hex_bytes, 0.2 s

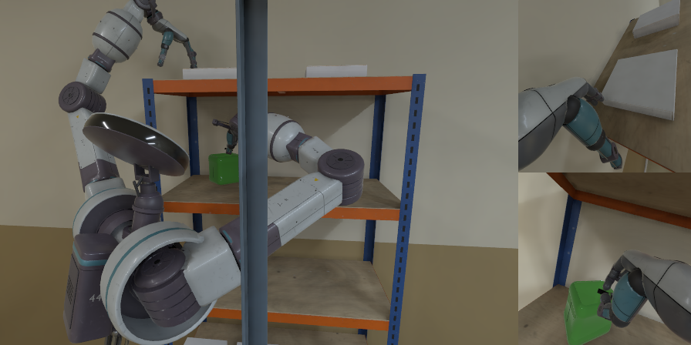R -129 179 1312, -30 83 47, 9 -46 88, 0, tips 24 41 134, 28 70 136, 9 55 84. L -330 -173 1310, 0 100 0, -79 0 -62, 119, tips 21 14 152, 30 -130 154, 6 -130 154. Camera 1705, 0 21 98, 100 1 0

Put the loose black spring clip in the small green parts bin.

87692B8AE73A7C47BAFFF8008008008008008008008008007FE8028008008007FF000800800800800800800800800800
